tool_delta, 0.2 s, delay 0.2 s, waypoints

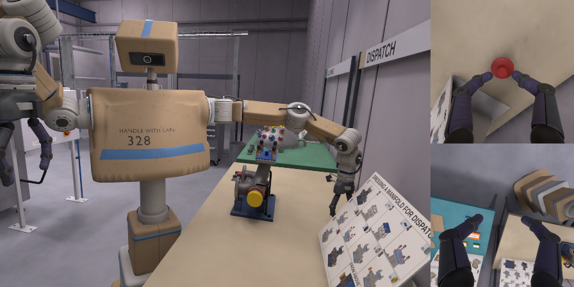R -354 170 472, 0 100 0, 7 0 100, 70, tips 0 -43 145, 0 43 146. L 504 474 926, 0 100 1, 90 0 44, 34, tips 0 26 146, 0 -25 146. Base. Camera 523, 1 22 98, 100 -4 0

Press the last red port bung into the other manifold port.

R501500500500499500501t500499500i500500500 L500500516500500501491t500496500i500504500 B500500500
